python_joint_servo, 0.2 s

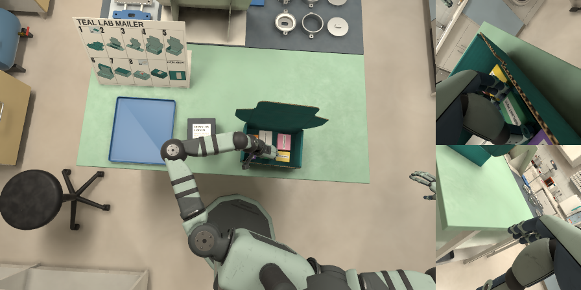R joints 134 59 7 53 -12 -73 -86, 514 -504 993, 10 14 -98, 57 80 17, 81, tips 12 -10 103, 18 88 105, 3 90 106, -11 90 102. L joints 92 47 86 114 50 -6 -98, 439 80 881, 0 -1 -100, -24 97 -1, 48, tips 13 -9 105, 18 -69 105, 4 -69 106, -10 -66 103. Torso joints 688. Base. Camera 224 238 1964, 17 5 -98, 35 -94 1
right.servo_j([2.346, 1.032, 0.121, 0.929, -0.218, -1.279, -1.493])
right.gripper.move(0.081)
right.move_thumb(0.012, -0.010, 0.103)
right.move_index(0.018, 0.088, 0.105)
right.move_middle(0.003, 0.090, 0.106)
right.move_ring(-0.011, 0.090, 0.102)
left.servo_j([1.607, 0.826, 1.498, 1.985, 0.869, -0.104, -1.709])
left.gripper.move(0.048)
left.move_thumb(0.013, -0.009, 0.105)
left.move_index(0.018, -0.069, 0.105)
left.move_middle(0.004, -0.069, 0.106)
left.move_ring(-0.010, -0.066, 0.103)
torso.move(0.688)
base.move(0.000, 0.000, 0.000)

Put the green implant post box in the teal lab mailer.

right.move_index(0.018, 0.089, 0.104)
right.move_middle(0.003, 0.090, 0.105)
left.gripper.move(0.033)
left.move_thumb(0.013, -0.012, 0.105)
left.move_index(0.018, -0.067, 0.105)
left.move_middle(0.004, -0.068, 0.106)
left.move_ring(-0.010, -0.065, 0.103)
